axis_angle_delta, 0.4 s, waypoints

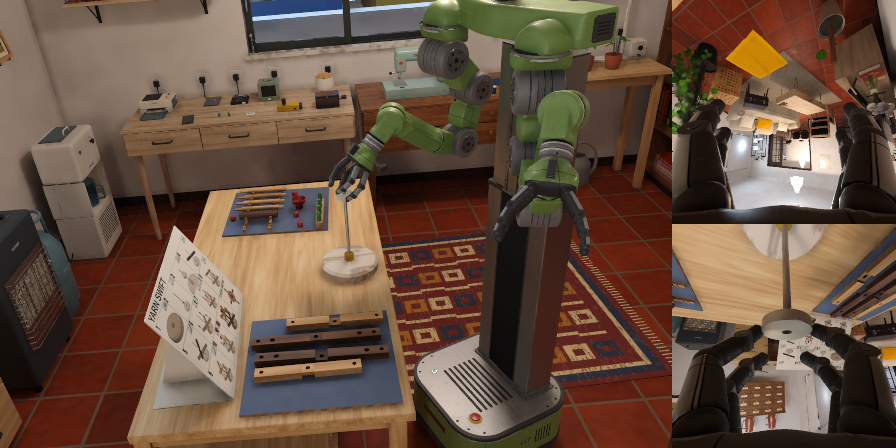R 458 -165 277, 69 -3 -73, 5 100 0, 51, tips 19 -30 147, 18 37 147, -18 27 146, -18 -27 147. L 394 576 470, 54 47 -70, -65 76 0, 126, tips 18 74 147, 18 -74 147, -18 -74 147, -18 74 147. Base. Camera 1060 1239 1032, -33 -80 -50, -91 42 -7

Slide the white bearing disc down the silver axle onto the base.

right position: 0.0 0.0 -0.2; gripper: 3.6; thumb: 0.0 0.3 0.0; index: 0.0 -0.4 0.0; middle: 0.0 0.0 0.0; ring: 0.0 0.0 0.0
left position: 0.0 0.0 0.0; rotation: 0.59 -0.81 0.05 0.1
base: 0.0 0.0 0.0
